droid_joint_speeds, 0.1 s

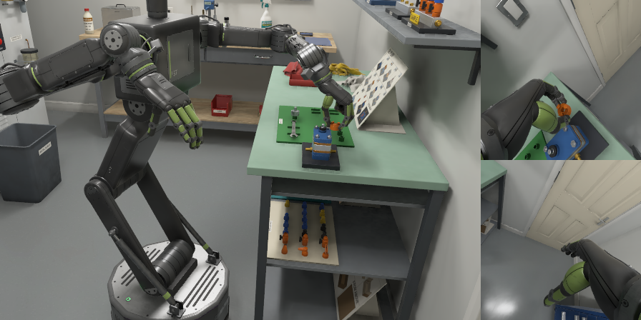R joints 113 106 -86 123 -93 79 -163, 341 -451 1136, 1 -1 -100, 100 0 1, 96, tips 15 -12 123, 21 106 124, 4 106 125, -13 107 122, -28 104 102. L joints 87 25 -88 86 54 -74 66, 602 74 1023, 0 1 -100, -100 0 0, 22, tips 16 -27 124, 24 -65 125, 6 -64 125, -10 -43 56, -22 -42 51. Torso joints 474. Base. Camera 785 -1161 1489, -34 83 -44, 92 39 2

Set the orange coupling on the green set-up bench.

[0.00, 0.00, 0.00, 0.00, 0.00, 0.00, 0.00, 0.00, 0.000, 0.000, 0.000, 0.000, 0.000, 0.000, 0.000, 0.000, 0.000, 0.000, 0.000, 0.000, 0.000, 0.000, 0.000, -0.07, 0.38, 0.08, -0.10, 0.01, 0.09, -0.20, 0.92, 0.000, 0.000, 0.000, 0.000, 0.000, 0.000, 0.000, 0.000, 0.000, 0.000, 0.000, 0.000, 0.000, 0.000, 0.000, 0.000, 0.000, 0.000, 0.00]
